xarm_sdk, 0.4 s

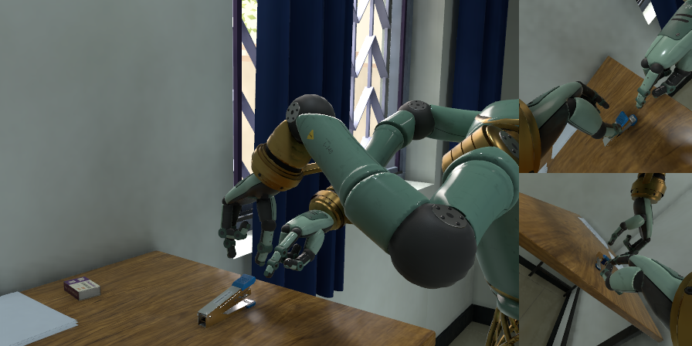R 317 253 12, 7 43 -90, 16 89 44, 0, tips 28 65 79, 24 93 102, 4 33 54. L 320 345 73, -1 8 -100, -100 1 1, 22, tips 13 -15 104, 13 -63 106, 6 -36 63. Camera -118 864 291, 62 -77 -16, -78 -62 0
right.set_servo_cartesian([317.4, 252.5, 12.1, 154.1, -0.2, 170.0])
right.set_gripper_position(0)
right.move_thumb(27.7, 65.4, 79.3)
right.move_index(24.2, 92.9, 101.7)
right.move_middle(4.3, 33.3, 54.0)
left.set_servo_cartesian([319.9, 345.0, 73.0, 179.6, 4.7, -90.3])
left.set_gripper_position(229)
left.move_thumb(13.0, -15.3, 104.5)
left.move_index(12.8, -62.7, 105.8)
left.move_middle(5.5, -36.5, 62.7)

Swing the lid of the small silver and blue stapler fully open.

right.set_servo_cartesian([319.5, 255.4, 11.1, 153.8, 0.1, 173.0])
right.move_thumb(27.7, 66.0, 79.5)
right.move_index(24.3, 92.7, 101.8)
right.move_middle(4.3, 33.4, 53.9)
left.set_servo_cartesian([320.2, 345.6, 71.3, 180.3, 4.5, -83.8])
left.set_gripper_position(230)
left.move_thumb(12.9, -15.6, 104.5)
left.move_index(12.7, -62.9, 105.8)
left.move_middle(5.5, -37.2, 62.8)
